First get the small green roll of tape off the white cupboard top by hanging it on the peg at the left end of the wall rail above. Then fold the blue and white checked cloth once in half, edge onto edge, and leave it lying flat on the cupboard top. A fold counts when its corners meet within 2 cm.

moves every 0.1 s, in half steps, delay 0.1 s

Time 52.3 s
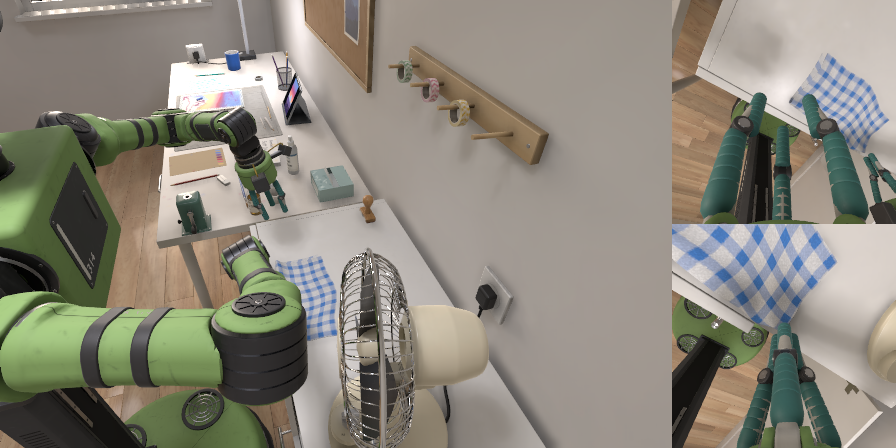C540 R472670371521597508598479495004e480584307 L459646442520598507596482479043e394610480

R490526497e499514508
R492522498e499510508
R496516499
R498506499
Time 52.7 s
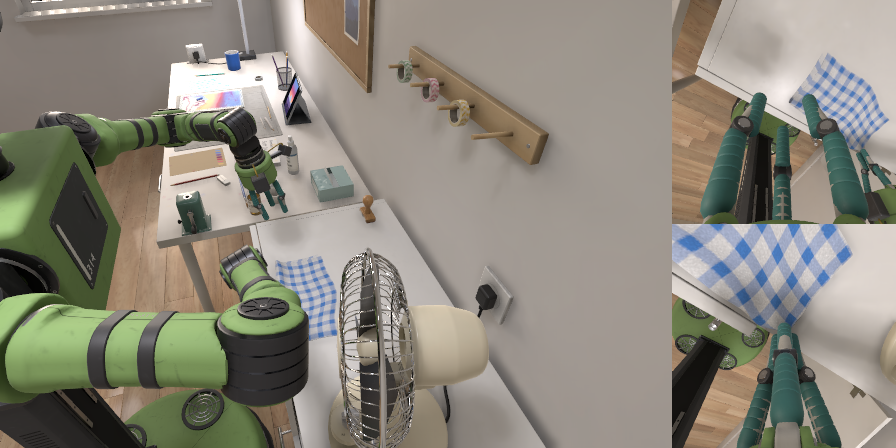C540 R470675371521597508598479495004e480587308 L459646442520598507596482479043e394611480

R501488498
R501468496
R508450494503498497500
R518446491508494494500
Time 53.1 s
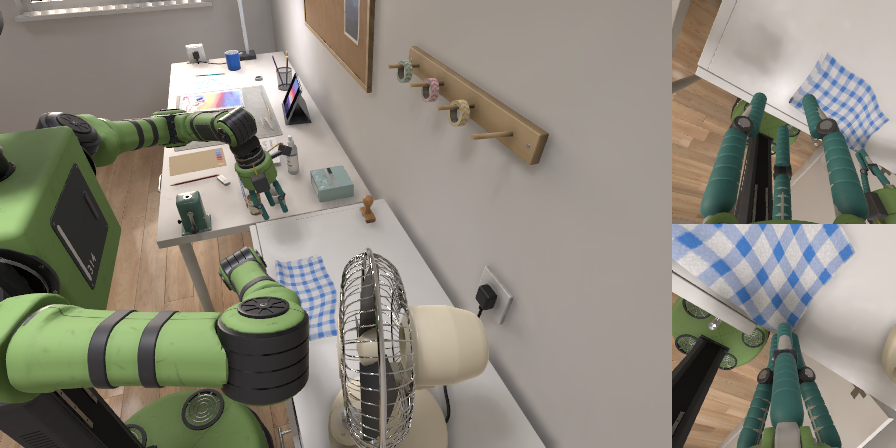C540 R470674370521597509598479495004e480586307 L459646442520598507596482479043e395611480

R531450487516488488500
R547458485524484483500
R554462482530480478500
R556466482530478478500
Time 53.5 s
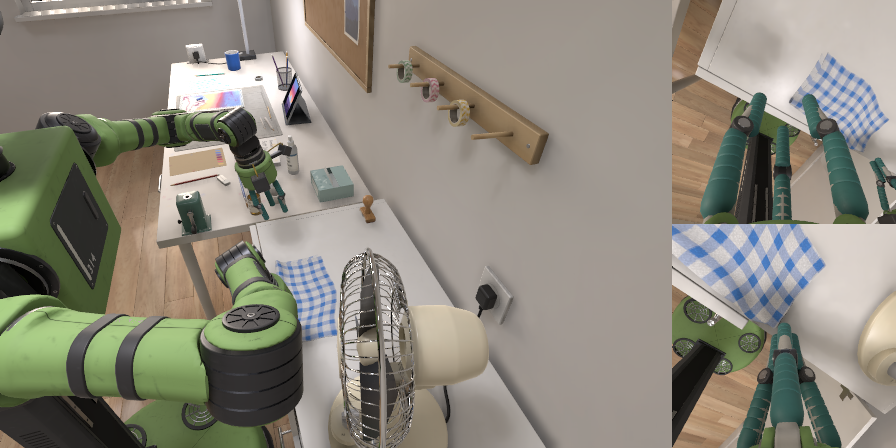C540 R475666369526595517597474499004e479581299 L459646442520598507596482479043e395611480

R547470485527480481500
R535476488521484486500
R521486494514492490500
hold
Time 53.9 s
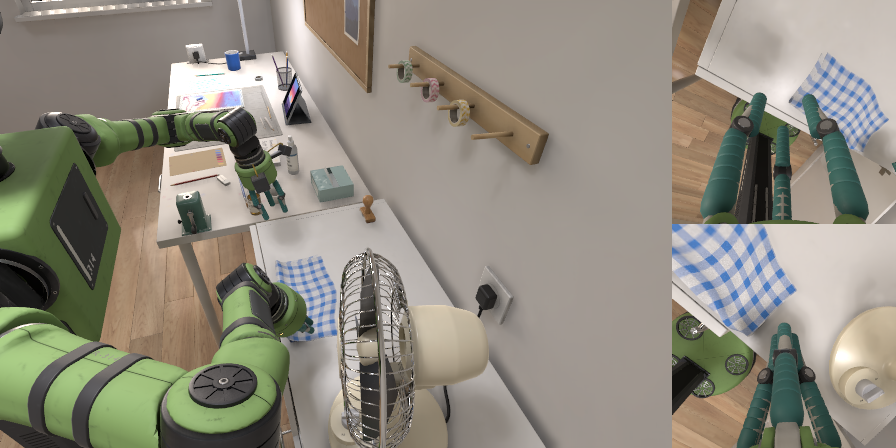C540 R484660366533587537593462505004e475581282 L459646442520598507596482479043e394611480

hold
R500500500500500500500
R500500500
hold
R497502501497502501500
